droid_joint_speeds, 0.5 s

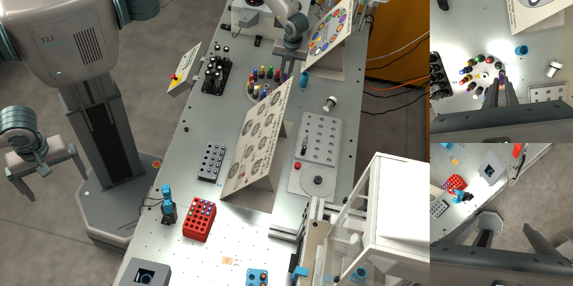R joints 109 41 -96 121 -74 88 -101, 494 -170 1304, 0 0 -100, 0 -100 0, 128. L joints 102 115 -124 99 -99 70 -55, 217 738 1018, -2 0 -100, 67 74 -2, 15. Torso joints 941. Base. Camera 1128 -26 2254, -50 24 -83, 44 90 0

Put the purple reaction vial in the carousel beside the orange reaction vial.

[0.00, 0.00, 0.00, 0.00, 0.00, 0.00, 0.00, 0.00, 0.04, -0.05, -0.18, -0.07, -0.01, -0.15, 0.01, 1.00, -0.001, 0.000, 0.000, 0.000]
